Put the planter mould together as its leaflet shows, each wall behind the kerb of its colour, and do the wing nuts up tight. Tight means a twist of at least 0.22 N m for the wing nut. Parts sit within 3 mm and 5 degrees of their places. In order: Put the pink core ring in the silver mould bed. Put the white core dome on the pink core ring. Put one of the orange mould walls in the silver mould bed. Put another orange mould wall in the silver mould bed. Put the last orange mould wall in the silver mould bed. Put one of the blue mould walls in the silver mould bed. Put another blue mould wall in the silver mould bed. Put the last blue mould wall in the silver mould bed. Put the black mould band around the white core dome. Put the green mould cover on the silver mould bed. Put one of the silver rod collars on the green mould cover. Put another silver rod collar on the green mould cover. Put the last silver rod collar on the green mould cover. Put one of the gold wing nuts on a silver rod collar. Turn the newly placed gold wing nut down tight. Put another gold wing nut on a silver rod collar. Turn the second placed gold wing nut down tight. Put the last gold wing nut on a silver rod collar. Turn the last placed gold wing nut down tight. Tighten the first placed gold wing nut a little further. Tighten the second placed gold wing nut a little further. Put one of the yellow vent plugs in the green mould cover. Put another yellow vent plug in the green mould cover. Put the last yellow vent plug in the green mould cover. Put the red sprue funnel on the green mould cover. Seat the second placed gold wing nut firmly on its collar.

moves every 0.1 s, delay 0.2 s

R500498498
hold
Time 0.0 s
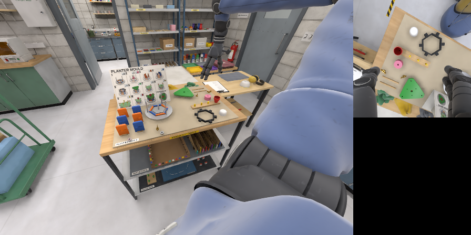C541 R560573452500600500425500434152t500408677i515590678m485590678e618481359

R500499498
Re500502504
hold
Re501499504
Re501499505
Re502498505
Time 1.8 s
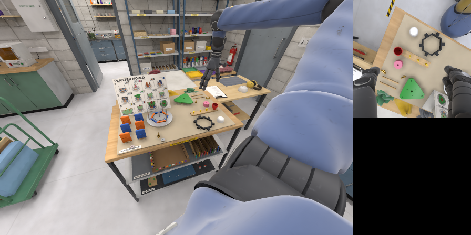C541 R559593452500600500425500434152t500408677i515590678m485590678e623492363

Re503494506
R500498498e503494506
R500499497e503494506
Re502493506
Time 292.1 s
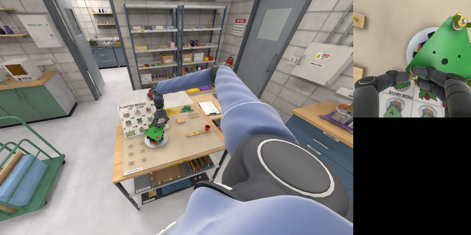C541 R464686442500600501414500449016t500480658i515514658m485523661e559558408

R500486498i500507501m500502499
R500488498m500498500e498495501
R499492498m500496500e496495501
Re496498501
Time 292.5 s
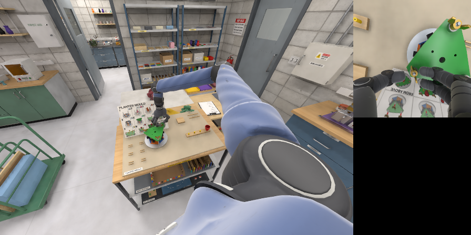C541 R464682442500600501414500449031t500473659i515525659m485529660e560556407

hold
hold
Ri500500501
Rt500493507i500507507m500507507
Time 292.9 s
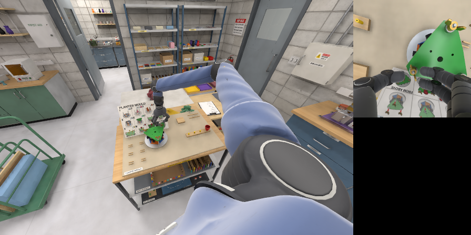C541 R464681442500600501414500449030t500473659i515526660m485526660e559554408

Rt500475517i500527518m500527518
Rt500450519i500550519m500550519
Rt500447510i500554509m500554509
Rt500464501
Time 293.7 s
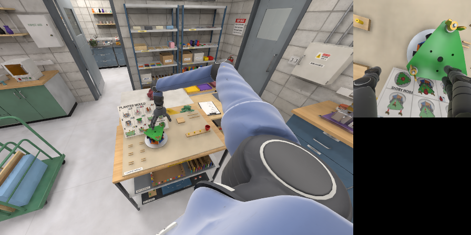C541 R464681441500600501414500449152t500408677i515590678m485590678e559554408

R511483498t500512500i500488500m500488500
R524485497i500488500m500489500
R537493497499500501500t500509499i500489499m500490499
R550498496t500507499i500489499m500490499
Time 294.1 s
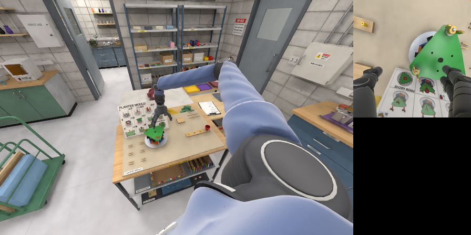C541 R470676441500600501414500449139t500418677i515580679m485580679e566553406

R559499496499500502500t500506500i500489500m500489500
R563499495498500502500t500506500i500488500m500488500
R564499495498500502500t500507500i500487500m500488500e556502478
R562499495499500502500t500508500i500488500m500488500e553500476
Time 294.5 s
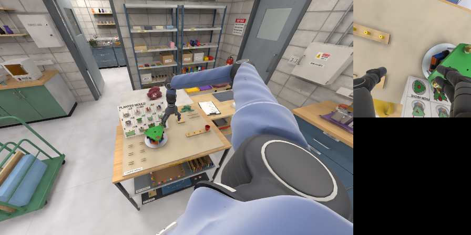C541 R494676440497600499414497449117t500427677i515566678m485567678e590554399

R559501496499500502500t500508500i500488500m500488500
R549507496t500508500i500488500m500488500
R538514497499500500500t500509500i500488500m500488500
R523526498t500510500i500488500m500488500
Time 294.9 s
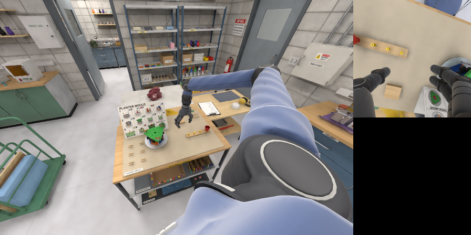C541 R518680439494600498414493449092t500436677i515551678m485552678e611556389

R512536498t500510500i500488500m500488500
R504536498t500509500i500488500m500488500
R501529499t500511500i500488500m500488500
R501520498t500511500i500488500m500488500
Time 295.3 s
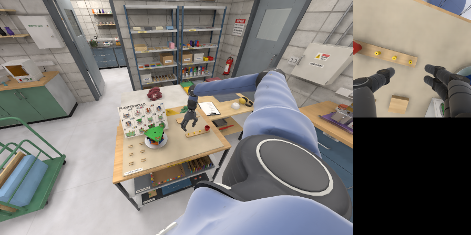C541 R525694439494600496414493449066t500448677i515536678m485537678e612560388

R501513498t500512500i500495500m500494500
R501506498t500512500i500495500m500495500
R500501498t500513500i500497500m500496500
Ri500499500m500499500
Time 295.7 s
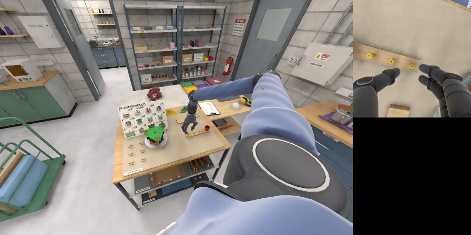C541 R526702439494600497414493449042t500463677i515526678m485527678e610562389

Rt500505498i500495499m500494499
Rt500504500i500499500m500499500
Rt500505498i500497499m500497499
Rt500510497i500494498m500494498
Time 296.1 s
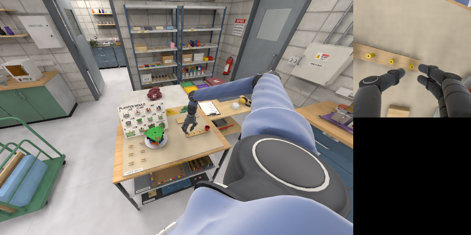C541 R526702439494600497414493449027t500473676i515523678m485523678e610562389

Rt500501500i500499500m500499500
R500499499t500498502i500503501m500503501
R500504499
R500510500
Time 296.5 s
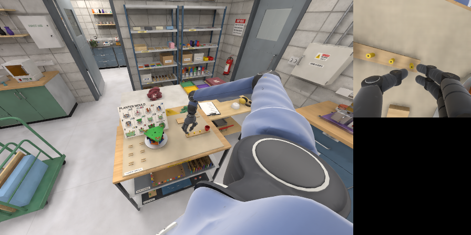C541 R526702439494600497414493449022t500476676i515521677m485521677e610562389

R500513500
R500512499
R500510498
R500507498
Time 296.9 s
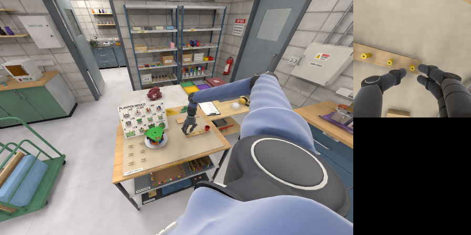C541 R526708439494600497414493449026t500475677i515523678m485523678e608564390

hold
hold
hold
Rt500504500i500497500m500496500
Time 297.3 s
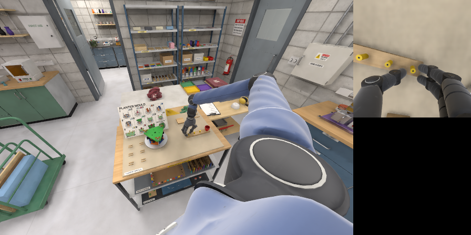C541 R526710439494600497414494449026t500475677i515523678m485523678e607565391

Rt500505500i500496500
Rt500505500i500496500m500495500
Rt500505500i500496500m500495500
Rt500505500i500496500m500495500
Rt500505500i500496500m500495500
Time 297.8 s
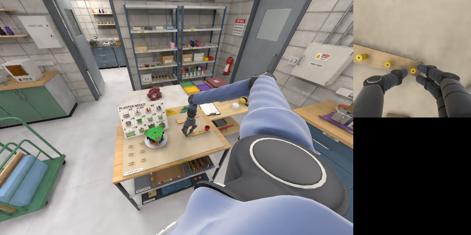C541 R526710439494600497414494449017t500480677i515520678m485519678e607565391

Rt500505500i500496500m500495500
Rt500505500i500496500m500495500
Rt500505500i500495500m500495500
Rt500499500i500501500m500495500
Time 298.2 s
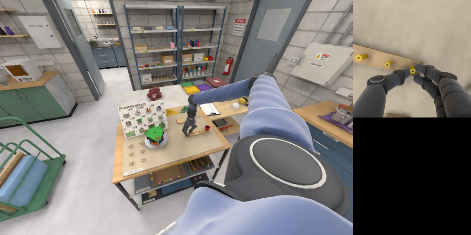C541 R526710439494600497414493449005t500486677i515515678m485512678e607565391

Rt500502499i500498499m500499500
Rt500505498i500496498m500499499
Rt500507497i500494498m500498498
hold
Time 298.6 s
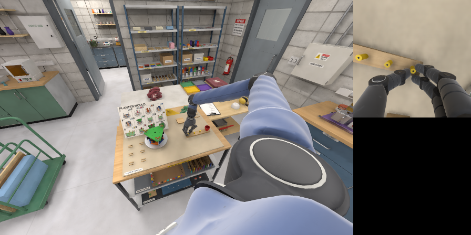C541 R525710439494600497414493449003t500486677i515516678m485509678e607565391

Ri500494498
R500497499i500493498
R500491499
R500484498
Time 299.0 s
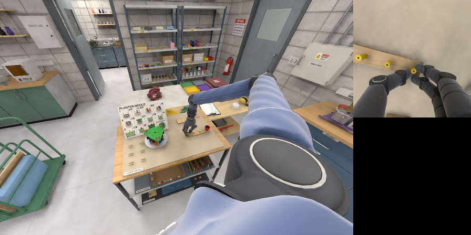C541 R526710439494600497414493449000t500489676i515516678m485507676e607565391

R500483498
R500486499
R499492499
R500496499
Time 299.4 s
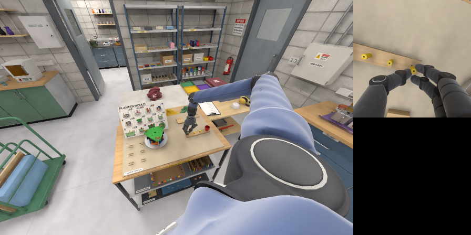C541 R526704439494600497414493449000t500489676i515516678m485507676e610564389

hold
hold
R493492497
R485485495
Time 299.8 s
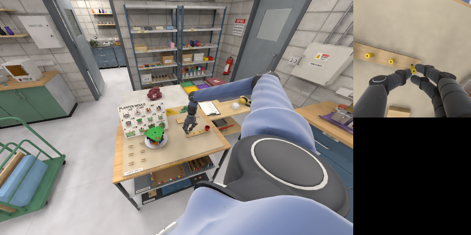C541 R526703439494600497414493449000t500489676i515516678m485507676e610563389

R473482493499500501500
R462482491e479497512
R451480490499500500500e470497516
R444477488498500500500e464498518
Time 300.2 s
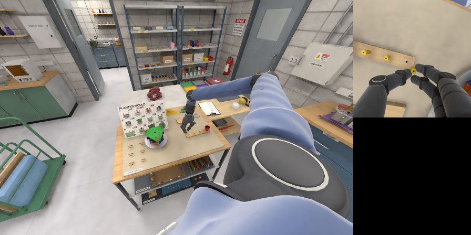C541 R515697437493600496414492449000t500489676i515516678m485507676e605562392

R442476487498500501500e462497518
R442477487498500501500e462497516
R444476487498500501500e460498516
R444476488498500501500e458496515
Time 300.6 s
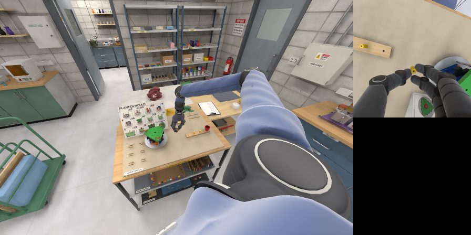C541 R490687432492599494414490449000t500489676i515516678m485507676e590560399

R448479488498500501500e460497513
R453482489e463497511
R465489491
R475495494t500504499i500492497
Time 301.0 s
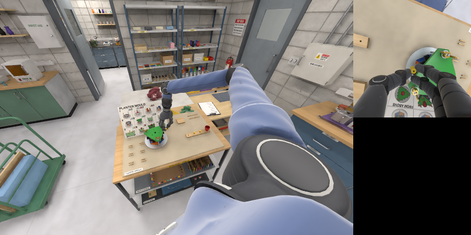C541 R468679427491599491414488450000t500489676i515516678m485507676e573558405

R487504496
R495508497
R499506498
hold
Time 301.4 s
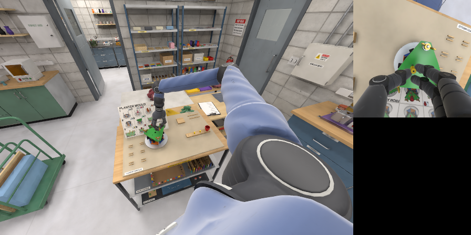C541 R461679426491599491414488450000t500488677i515515678m485507676e567559406

hold
hold
hold
hold
hold
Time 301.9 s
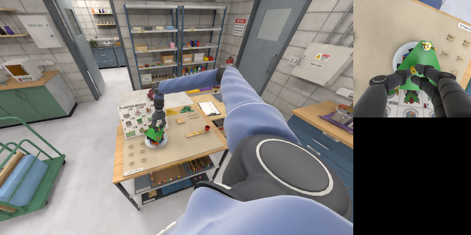C541 R460681426491599491414488450000t500488677i515515678m485507676e567560406

R500502498501500500500
R499506497503500500500
hold
hold
hold
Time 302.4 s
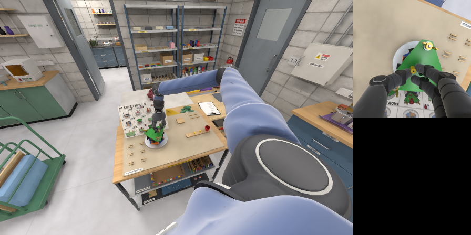C541 R460683425491599494414489449000t500488677i515515678m485507676e567560406

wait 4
R500502498501500499500
R500505498
R500507499501500499500
R500506499t500506497i500494498
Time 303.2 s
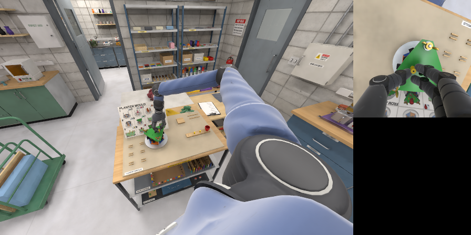C541 R460684426492599494414490449000t500488677i515515678m485507676e566561406

R500503498t500505498
hold
hold
Rt500502499i500497499
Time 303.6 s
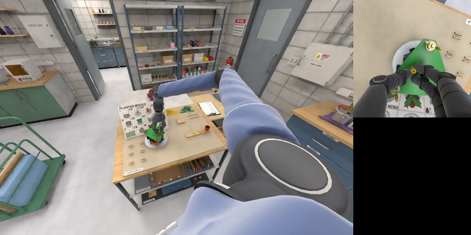C541 R460686426492600495414491449000t500491675i515513678m485507676e565562406

Rt500501499i500498499
Rt500499500i500500499m500501500
Rt500499500i500501500m500503500
Rt500498499i500502499m500504500
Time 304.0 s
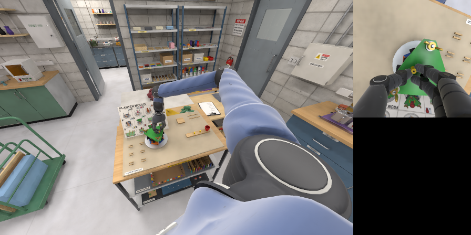C541 R460686426492600495414491449000t500489676i515516678m485507676e565562406

Rt500496500i500504500m500505500
Rt500488500i500509500m500512501
Rt500488501i500506500m500512501
Ri500504500m500509501
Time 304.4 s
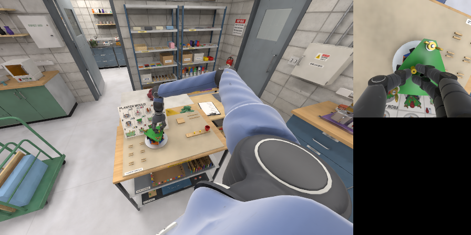C541 R460686426492600495414491449010t500484676i515520678m485514676e565562406

Rm500505501
Rt500497501
R500497498
R500493498
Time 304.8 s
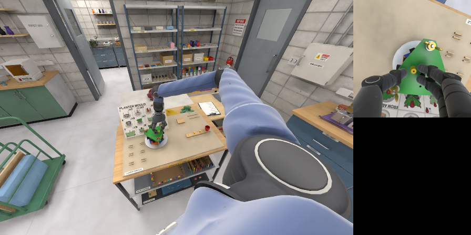C541 R460686426492600495414491449024t500476676i515523678m485523678e565562407

R499485499
R500476499
R505474499e507487499
R512478501
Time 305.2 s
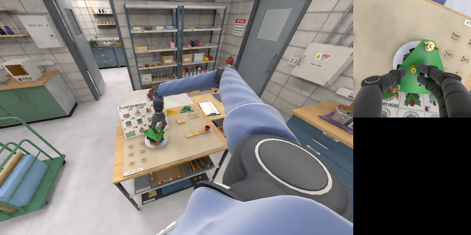C541 R460682426492600495414491449026t500475677i515523678m485523678e567560406

R524489504
R536502506
R548510509
R555513511
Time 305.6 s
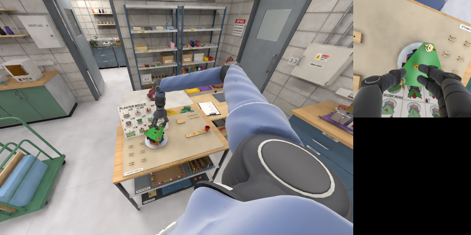C541 R468676428492600495414491449026t500475677i515524678m485523678e577557404

R559514511501500499500
R560514511e540502484
R560514510e539502483
R559514511501500499500e538503481
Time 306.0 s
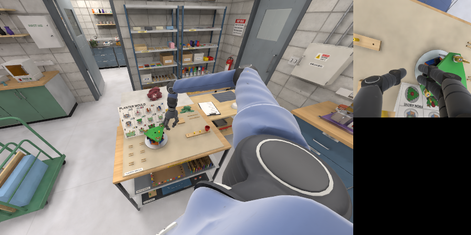C541 R495683433493600496414492449026t500475677i515524678m485523678e595559397

R560514511e534503482
R559514511e530502483
R556514511
R551513510501500499500
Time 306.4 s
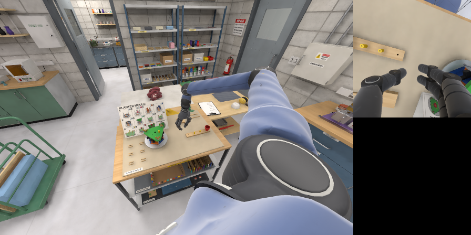C541 R521691439493600496414492449026t500475677i515524678m485523678e610560389

R538515507
R524516503
R512515501
R504512500
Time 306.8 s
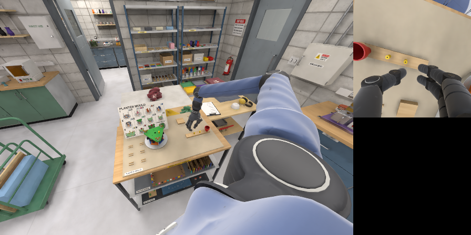C541 R538699443494600496414493449026t500475677i515524678m485523678e617562384

R501506498
hold
hold
hold
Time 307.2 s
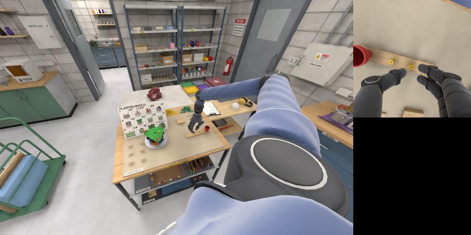C541 R540702443494600496414493449026t500475677i515524678m485523678e617563384

hold
hold
hold
hold
R499498499
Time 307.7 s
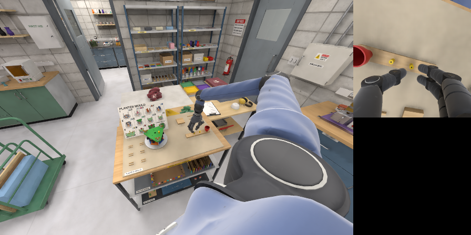C541 R540702443494600497414493449026t500475677i515524678m485523678e617563385

hold
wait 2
R500505499
R499511500
R499513500
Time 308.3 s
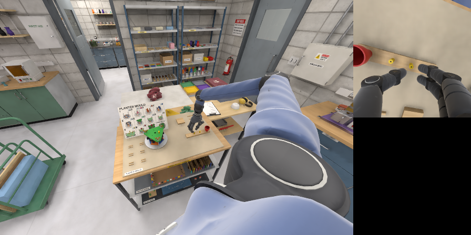C541 R539703444494600497414493449026t500475677i515524678m485523678e617563385

R500512499
R501510498
R501507498
R500503498
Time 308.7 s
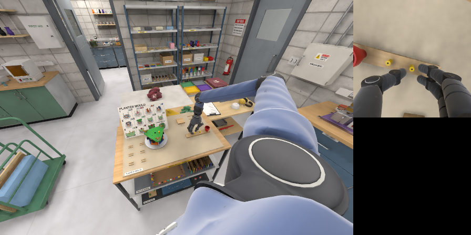C541 R539710444494600496414493449026t500475677i515524678m485523678e615565386

hold
hold
Rt500505500i500496500m500496500
hold
Rt500505500i500496500m500496500
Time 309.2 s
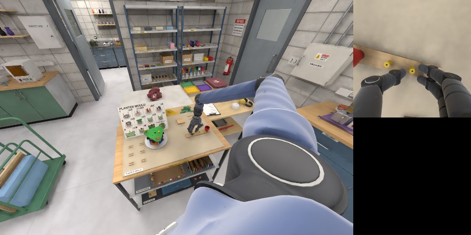C541 R539711444494600497414493449025t500476677i515523678m485523678e614565387

Rt500505500i500496500m500496500
Rt500505500i500496500m500496500
Rt500505500i500496500m500496500
Rt500505500i500496500m500496500
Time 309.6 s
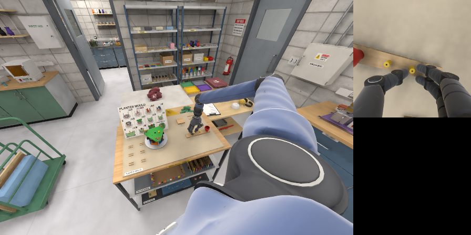C541 R539711444494600497414493449014t500482677i515518678m485518678e614565386

Rt500505500i500496500m500496500
Rt500501500i500499500m500495500
Rt500499500i500501500m500495500
Rm500495500
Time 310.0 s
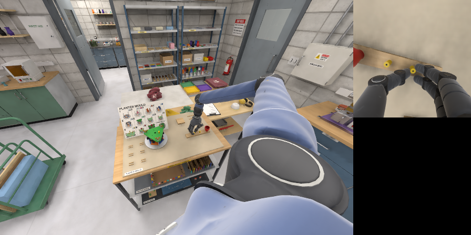C541 R539711444494600497414493449005t500486677i515515678m485513678e614565386

Rt500502499i500499500m500499500
Rt500505498i500497499m500499499
Rt500508497i500494498m500498498
Rt500506498
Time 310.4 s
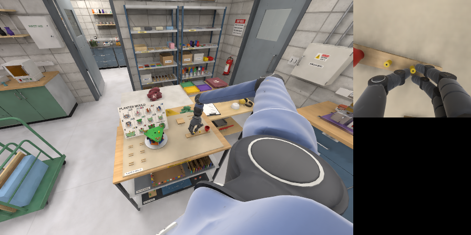C541 R539711444494600497414493449004t500486677i515516678m485509678e614565386

R500494499
R500486499i500494498
R500482498
R500484498
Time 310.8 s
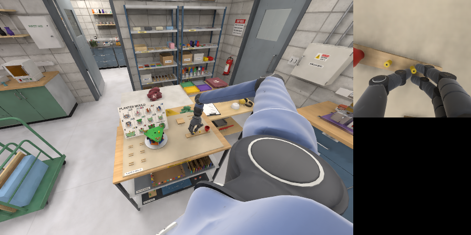C541 R539708444494600497414493449001t500488676i515516678m485507676e615565386

R499489498
hold
R500498499
hold
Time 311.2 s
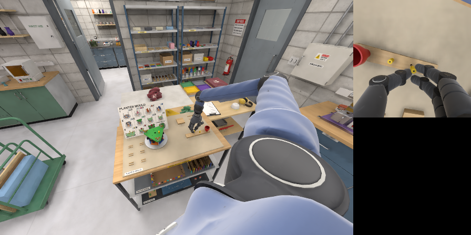C541 R539704444494600497414493449001t500488676i515516678m485507676e616564385

hold
hold
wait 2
R501498498
hold
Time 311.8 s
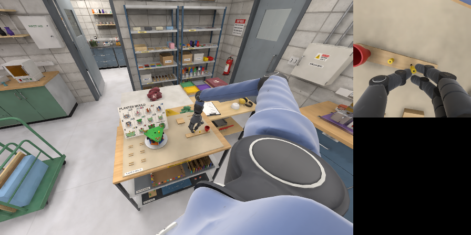C541 R539704444494600497414493449001t500488676i515516678m485507676e616564385

hold
hold
R493491497
R486485495
R474483492500500501500
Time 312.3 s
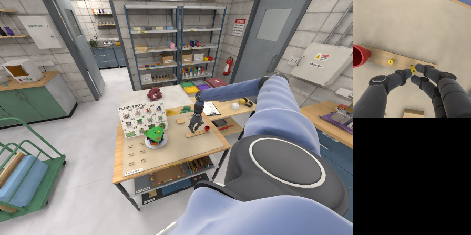C541 R538703443494600497414493449001t500488676i515516678m485507676e617563385

R463484489499499501500
R452483487499498500500e473498517
R445481486499498501500e469497519
R443479485498497501500
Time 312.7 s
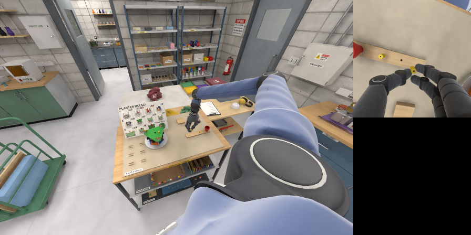C541 R526697440493600496415492448001t500488676i515516678m485507676e610562389

R444479484498497501500
R443479483498497502500
R443479484498497502500e466498515
R444479484498497502500e461496517
